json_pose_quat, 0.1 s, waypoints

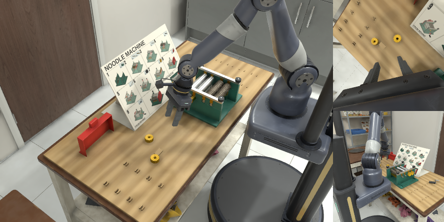R 420 301 894, 12 28 -95, 81 -58 -7, 52. Base. Camera 5 1105 1791, 35 -64 -69, -87 -49 1
{"arm": {"position": [0.420, 0.301, 0.894], "rotation": [0.101, -0.882, -0.445, -0.117], "gripper": 0.052}, "base": [0.000, 0.000, 0.000]}

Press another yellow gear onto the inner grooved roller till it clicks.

{"arm": {"position": [0.429, 0.409, 0.857], "rotation": [0.013, -0.777, -0.628, -0.028]}}
